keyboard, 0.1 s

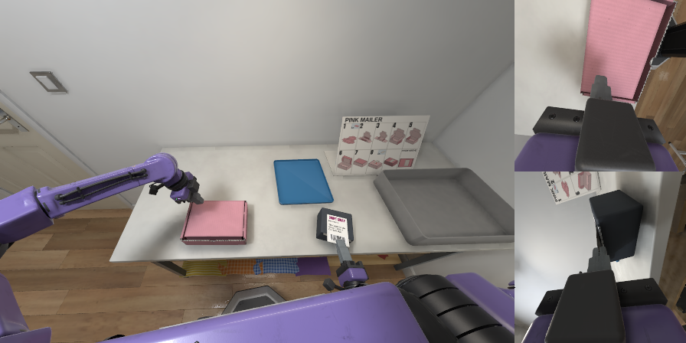R 299 643 191, 1 13 99, -4 99 -13, 0. L -222 575 329, 25 97 3, 1 3 -100, 0. Base. Head -9 50. Camera 726, 0 77 64, 100 0 0

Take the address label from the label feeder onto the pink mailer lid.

R> a20 r10 s2 i1 q1 x1
